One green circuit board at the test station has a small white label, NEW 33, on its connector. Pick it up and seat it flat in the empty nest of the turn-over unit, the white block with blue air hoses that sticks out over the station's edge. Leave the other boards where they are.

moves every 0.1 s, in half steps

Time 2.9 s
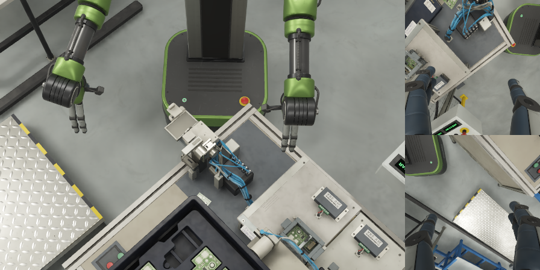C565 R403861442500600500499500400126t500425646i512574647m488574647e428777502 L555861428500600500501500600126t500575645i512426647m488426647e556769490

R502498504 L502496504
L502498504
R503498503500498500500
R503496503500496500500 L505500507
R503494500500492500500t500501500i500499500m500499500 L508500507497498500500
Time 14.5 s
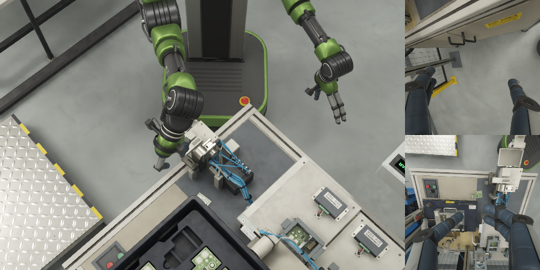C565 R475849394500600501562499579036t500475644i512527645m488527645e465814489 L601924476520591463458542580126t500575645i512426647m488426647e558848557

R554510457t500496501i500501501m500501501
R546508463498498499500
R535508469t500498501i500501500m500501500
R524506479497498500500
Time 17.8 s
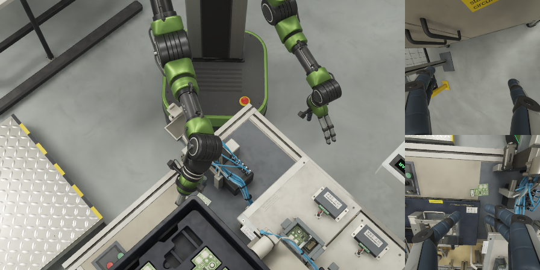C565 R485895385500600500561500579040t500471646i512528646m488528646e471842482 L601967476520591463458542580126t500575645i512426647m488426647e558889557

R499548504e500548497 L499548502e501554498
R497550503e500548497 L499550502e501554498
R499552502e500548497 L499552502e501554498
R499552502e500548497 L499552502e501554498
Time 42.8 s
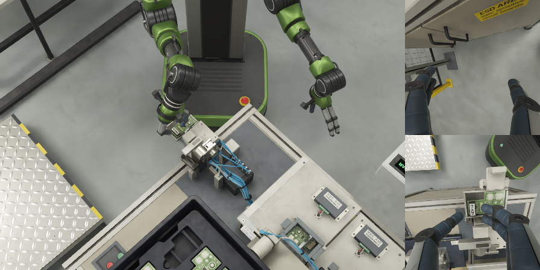C565 R470892442503600502570497571034t500474645i512525646m488525647e456868529 L601949476520591463458542580126t500575645i512426647m488426647e558874557

R499442502t500491500i500509500m500509500
R499438502t500498500i500502500m500502500
R499440502t500490500i500510500m500510500
R500442500t500495500i500504500m500504500
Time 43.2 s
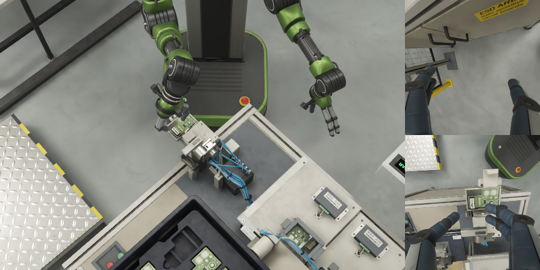C565 R470883441503600502570497571047t500467645i512531646m488531647e458867526 L601949476520591463458542580126t500575645i512426647m488426647e558874557

R500452500t500491500i500510500m500510500
R500460500t500497500i500503500m500503500
R500472503t500492500i500509500m500509500
R500480503t500487500i500513500m500513500
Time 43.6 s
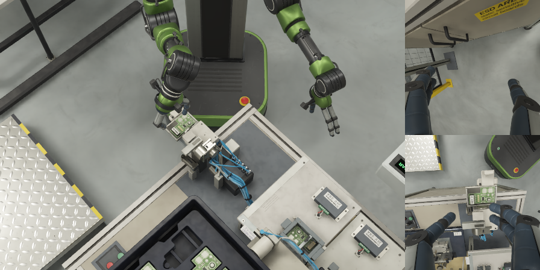C565 R470877441503600502570497571061t500460645i512538646m488538647e459865523 L601949476520591463458542580126t500575645i512426647m488426647e558874557

hold
hold
R499496502
hold
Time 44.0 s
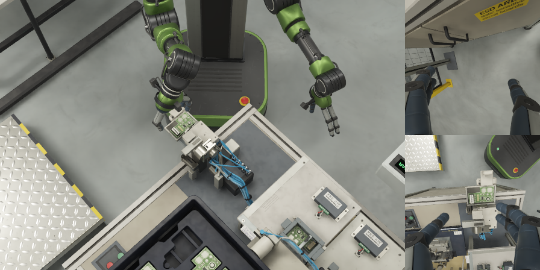C565 R470875441503600502570496571085t500448645i512550647m488550647e459865522 L601949476520591463458542580126t500575645i512426647m488426647e558874557

hold
hold
hold
hold
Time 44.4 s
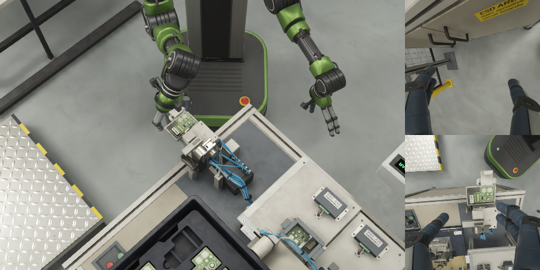C565 R470875441503600502570496571086t500448645i512551646m488551647e459865522 L601949476520591463458542580126t500575645i512426647m488426647e558874557

hold
hold
hold
hold
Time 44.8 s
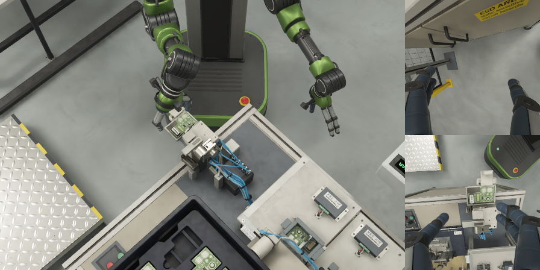C565 R470875441503600502570496571086t500448645i512551646m488551647e459865522 L601949476520591463458542580126t500575645i512426647m488426647e558874557

done
